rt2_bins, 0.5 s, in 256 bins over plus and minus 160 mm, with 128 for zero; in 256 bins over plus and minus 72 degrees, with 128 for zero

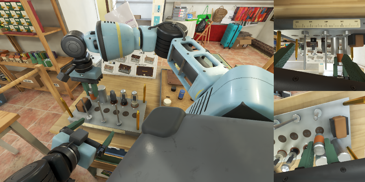R 540 -266 984, -1 0 -100, 92 40 -1, 24. L 411 -169 953, 33 -83 -45, 94 26 20, 110. Base. Head -55 40. Camera 166 -69 1311, 44 -63 -64, -82 -57 0

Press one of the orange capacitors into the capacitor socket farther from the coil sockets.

0 128 129 104 128 128 128 213 128 128 128 128 128 128 0 128 128 128 128 128
